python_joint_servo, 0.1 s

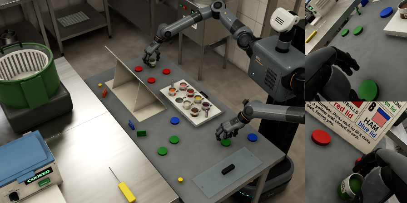R joints 43 108 -65 90 124 -34 -23, 512 -608 43, 0 0 -100, 100 8 0, 62, tips 17 7 124, 27 86 125, 6 86 125, -13 40 67. L joints 87 93 -90 131 -114 48 -125, 458 161 57, 1 0 -100, -97 26 -1, 65, tips 17 -6 124, 27 -88 125, 6 -88 125, -13 -40 66. Torso joints 584. Base. Camera 1240 1019 1349, -29 -67 -68, -90 43 -3
right.servo_j([0.744, 1.893, -1.128, 1.562, 2.162, -0.595, -0.394])
right.gripper.move(0.062)
right.move_thumb(0.017, 0.007, 0.124)
right.move_index(0.027, 0.086, 0.125)
right.move_middle(0.006, 0.086, 0.125)
right.move_ring(-0.013, 0.040, 0.067)
left.servo_j([1.522, 1.619, -1.576, 2.290, -1.982, 0.833, -2.184])
left.gripper.move(0.065)
left.move_thumb(0.017, -0.006, 0.124)
left.move_index(0.027, -0.088, 0.125)
left.move_middle(0.006, -0.088, 0.125)
left.move_ring(-0.013, -0.040, 0.066)
torso.move(0.584)
base.move(0.000, 0.000, 0.000)

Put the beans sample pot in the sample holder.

right.servo_j([0.736, 1.883, -1.133, 1.560, 2.161, -0.579, -0.398])
left.servo_j([1.508, 1.607, -1.580, 2.290, -2.010, 0.830, -2.162])
left.gripper.move(0.066)
left.move_index(0.028, -0.088, 0.125)
